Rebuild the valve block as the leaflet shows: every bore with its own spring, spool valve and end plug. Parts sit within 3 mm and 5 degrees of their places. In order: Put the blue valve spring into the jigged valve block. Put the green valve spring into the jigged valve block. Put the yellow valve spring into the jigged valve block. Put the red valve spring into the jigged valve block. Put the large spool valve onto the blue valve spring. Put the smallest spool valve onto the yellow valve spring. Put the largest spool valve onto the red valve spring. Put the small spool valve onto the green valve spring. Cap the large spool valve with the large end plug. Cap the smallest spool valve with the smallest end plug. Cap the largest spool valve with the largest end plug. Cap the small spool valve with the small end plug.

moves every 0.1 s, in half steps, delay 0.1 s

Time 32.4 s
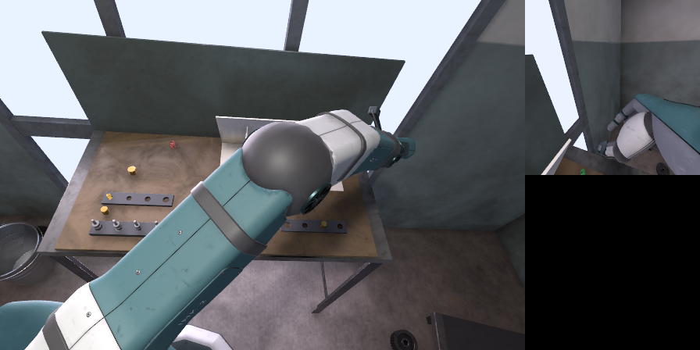C553 R600638381501574567600500498013t515527624i515566625m507543574e513558294

R500540500e500540500
R500540500e500540500
R500542500e500540500
R500538500e500538500
R500538500e500538500
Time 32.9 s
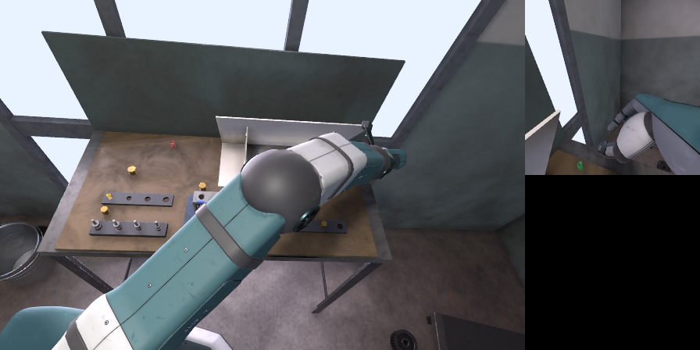C553 R600649381501574567600500498013t515527624i515566625m507543574e513568294

R500534500e499536498
R500538500e500538500
R499538498e500538500
R500538500e500540500
R500540500e500540500
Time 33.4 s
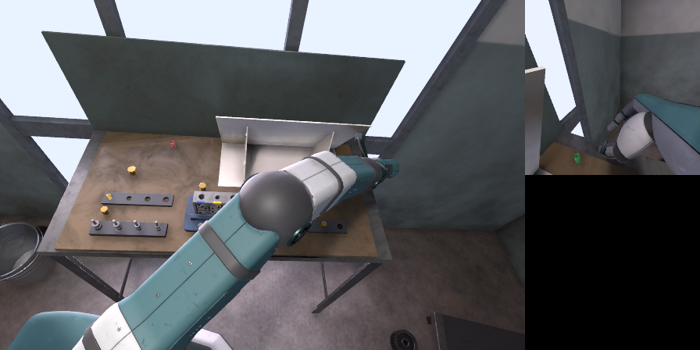C553 R600659381501574567600500498013t515527624i515566625m507543574e513579294

R500540500e500540500
R500540500e500540500
R500538500e500540500
R500534500e499536498
R500526500e498532497
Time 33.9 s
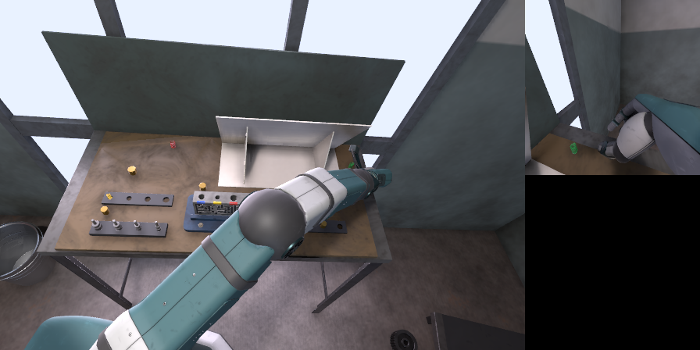C553 R600669381501574567600500498013t515527624i515566625m507543574e513589293

R500518500e498522497
R499512498e500514500
hold
hold
hold
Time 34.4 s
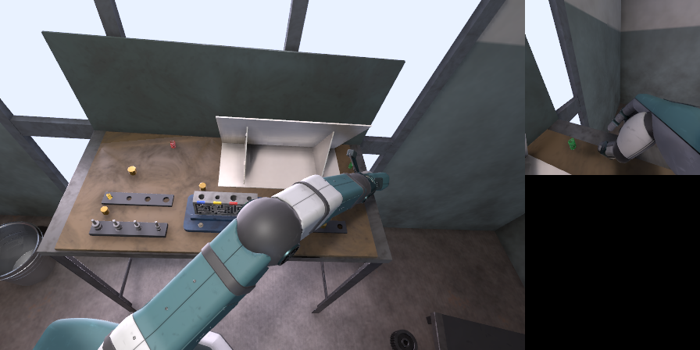C553 R600672381501574567600500498013t515527624i515566625m507543574e512592293

R499510518500498500500
R497520538500496500500
R497532561500494500500
R496538572500492500500
R495540568500492500500
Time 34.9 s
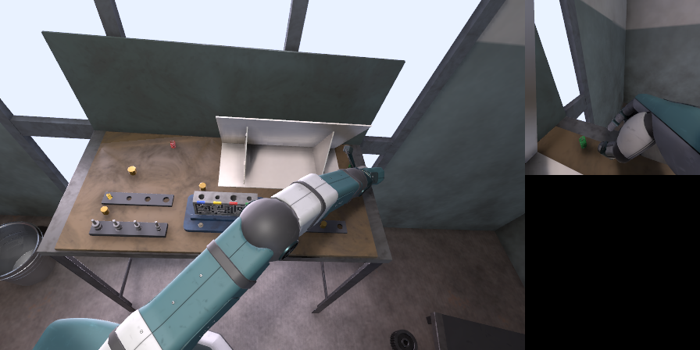C553 R599678393498574567600501503013t515527624i515566625m507543574e514604299

R496534557502494499500
R498526540502496499500
R497520525
R498512514502498499500
hold
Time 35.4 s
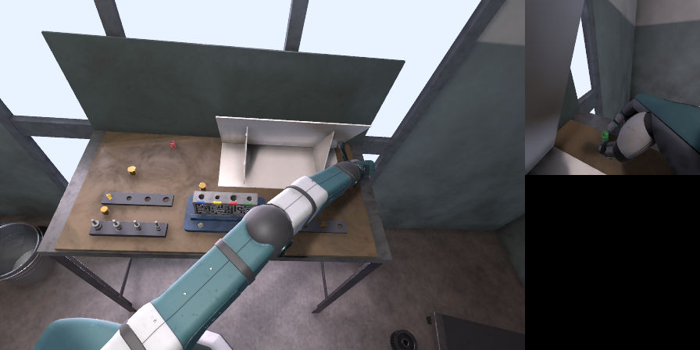C553 R599685402495574567600500507013t515527624i515566625m507543574e514617304

R501502502
hold
hold
hold
Rt500505500i500495500
hold
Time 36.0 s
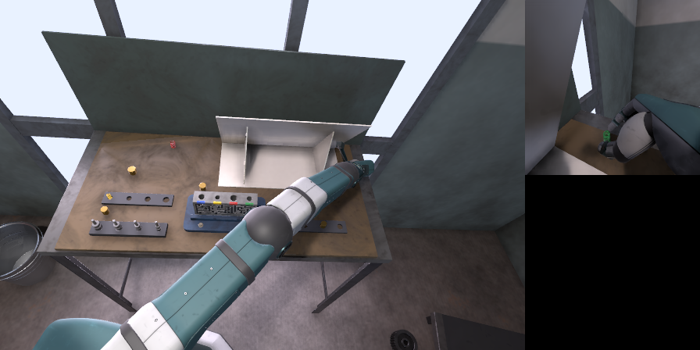C553 R599685403496574567600500507011t515528624i515565626m507543574e514617304

Rt500505500i500495500
Rt500505500i500495500
Rt500505500i500495500
Rt500505500i501494500
Rt500502499i500497499
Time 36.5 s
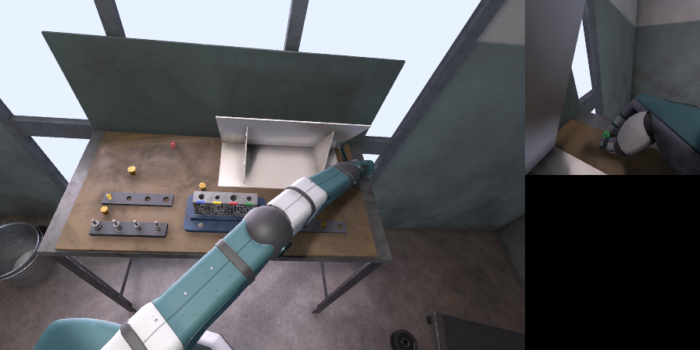C553 R599685403496574567600500507002t515535625i516559626m507544574e514617304

Rt501505498i501494498m500500499
Rt501509496i502491496m500500497
Rt501510497
Rt501510497i502491497m500500497
Rm500500497
